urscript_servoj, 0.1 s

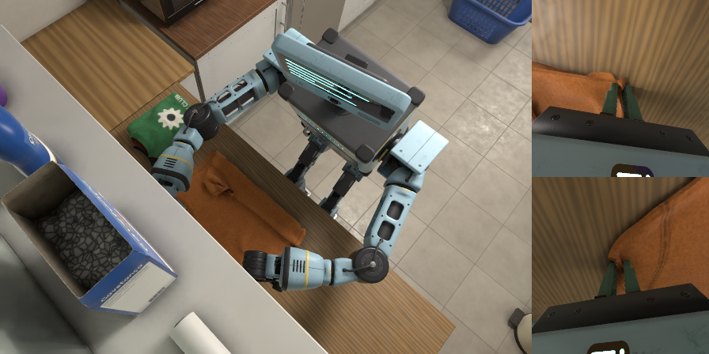R joints 103 17 -72 50 72 -94 -62, 658 -190 914, 0 0 -100, -100 -3 -1, 13. L joints 107 23 -86 75 83 -90 -43, 587 131 915, 0 0 -100, 100 -8 0, 11. Torso joints 429. Base. Camera 696 253 2134, -29 -26 -92, -69 72 2
servoj([1.7939, 0.2949, -1.2486, 0.8692, 1.2566, -1.6395, -1.0737]) # right
rq_move(224) # right
servoj([1.8716, 0.3971, -1.4974, 1.3023, 1.4537, -1.5657, -0.7537]) # left
rq_move(228) # left
set_torso([0.429])
set_base([0.000, 0.000, 0.0000])

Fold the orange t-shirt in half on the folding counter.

servoj([1.7872, 0.3048, -1.2481, 0.8902, 1.2560, -1.6396, -1.0630]) # right
rq_move(233) # right
servoj([1.8684, 0.4035, -1.4980, 1.3148, 1.4517, -1.5639, -0.7474]) # left
rq_move(233) # left
set_base([0.000, 0.000, -0.0001])
